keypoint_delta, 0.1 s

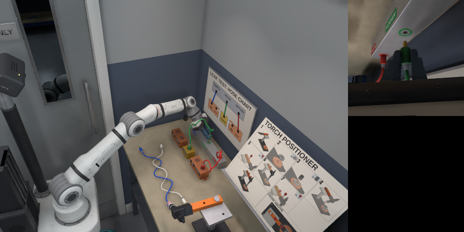R 235 1034 1136, 56 75 -35, 53 0 85, 15. Camera 1975, 2 62 78, 100 -4 0

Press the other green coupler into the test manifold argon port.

R500501501508500511493500487
